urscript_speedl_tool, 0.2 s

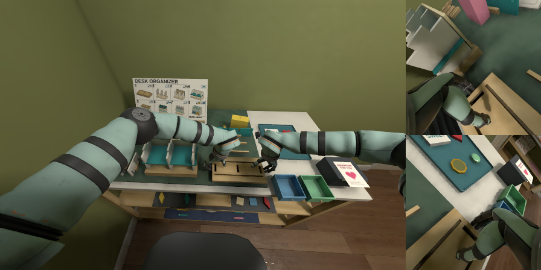R 261 563 312, -39 92 2, 92 39 -5, 55, tips 13 5 105, 17 73 106, 3 73 105. L 64 564 321, 39 92 -2, 92 -39 -4, 55, tips 13 -6 104, 18 -73 105, 3 -73 105. Base. Camera 1411, 0 74 68, 100 0 0

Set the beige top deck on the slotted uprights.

speedl(in_tool([0.000, 0.000, 0.005, 0.00, 0.00, 0.00]), a=5) # right
rq_move(79) # right
set_thumb([0.000, 0.000, 0.000]) # right
set_index([0.000, 0.000, 0.000]) # right
set_middle([0.000, 0.000, 0.000]) # right
speedl(in_tool([-0.001, -0.001, 0.009, 0.00, 0.00, 0.00]), a=5) # left
rq_move(81) # left
set_thumb([0.000, 0.000, 0.000]) # left
set_index([0.000, 0.000, 0.000]) # left
set_middle([0.000, 0.000, 0.000]) # left
set_base([0.000, 0.000, 0.00])
